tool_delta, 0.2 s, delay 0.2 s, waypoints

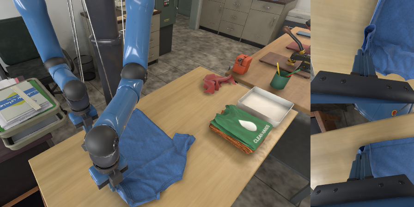R -283 605 495, -1 100 -2, 75 2 66, 2. L -131 572 252, -2 100 -3, 75 3 66, 3. Base. Camera 650, 0 66 75, 100 0 0

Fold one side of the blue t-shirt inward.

R500524489505500500498 L500564479507500500497 B500500499
